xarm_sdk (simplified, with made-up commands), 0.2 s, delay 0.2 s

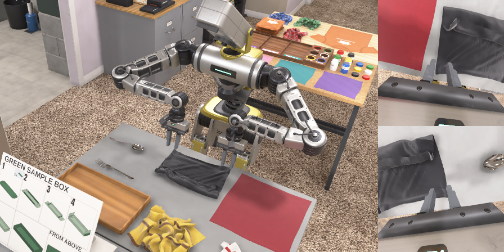R 322 -107 890, 20 0 -98, 5 -100 1, 28. L 304 148 890, 20 0 -98, 5 -100 1, 27. Base. Camera 1433 566 1952, -71 -38 -59, -50 86 5
right.set_servo_cartesian([322.4, -106.8, 890.1, 179.4, -11.6, 3.1])
right.set_gripper_position(218)
left.set_servo_cartesian([304.4, 147.8, 889.8, 179.2, -11.8, 3.3])
left.set_gripper_position(210)
base.move(0.0, 0.0, 0.0)

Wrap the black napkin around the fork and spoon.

right.set_servo_cartesian([293.4, -109.1, 863.4, 180.2, -0.1, 3.0])
left.set_servo_cartesian([273.0, 140.3, 863.4, 180.2, -0.3, 3.2])
base.move(-0.2, 0.0, 0.0)
